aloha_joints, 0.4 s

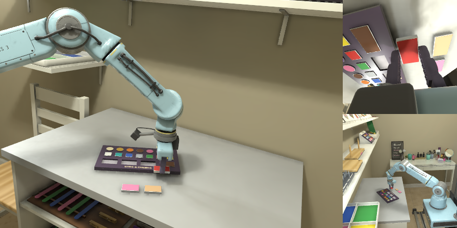R joints 34 62 -20 72 8 59 -15, 518 -443 47, 0 0 -100, -86 -50 0, 29. Torso joints 530. Camera -145 -758 478, 86 39 -34, 45 -89 10
[0.585, 1.083, -0.357, 1.252, 0.136, 1.029, -0.263, 0.40, 0.530]

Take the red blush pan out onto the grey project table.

[0.710, 1.150, -0.349, 1.116, 0.097, 1.099, -0.354, 0.00, 0.530]
